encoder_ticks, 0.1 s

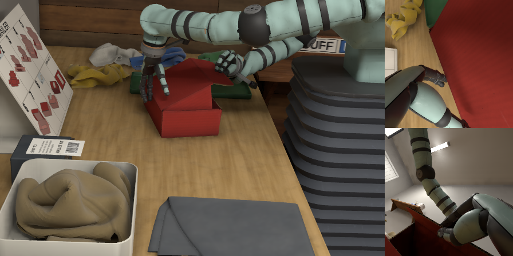R joints 5 36 -36 98 -23 52 20, 369 -71 137, 49 84 -24, 1 28 96, 0, tips 13 32 104, 15 43 105, 3 44 105. L joints 73 12 -62 45 -137 89 140, 543 17 90, -25 40 -88, -47 75 47, 81, tips 13 11 103, 17 -89 104, 3 -90 105. Torso joints 311. Base. Camera 569 1490 645, -8 -91 -40, -100 5 7
2104,2453,1634,3163,1784,2640,2275,0,13,32,104,15,43,105,3,44,105,2879,2183,1345,2565,485,3057,3643,81,13,11,103,17,-89,104,3,-90,105,311,0,0,2048

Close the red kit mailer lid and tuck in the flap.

2105,2454,1636,3164,1787,2639,2279,0,15,51,96,16,31,99,4,39,102,2879,2182,1345,2562,486,3057,3642,81,13,11,103,17,-89,104,3,-89,105,311,0,0,2048
